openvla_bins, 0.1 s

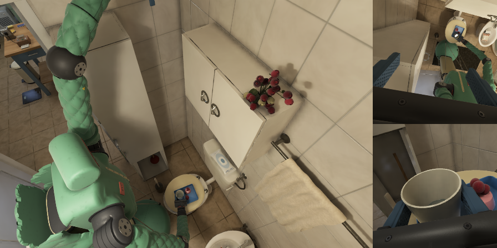R -63 658 1848, -12 -72 69, 99 -13 4, 69. L -168 -540 824, 4 55 83, 47 73 -50, 110. Camera 1990, -4 -55 -83

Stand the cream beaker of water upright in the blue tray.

127 130 130 128 128 128 138 127 128 128 128 128 128 255
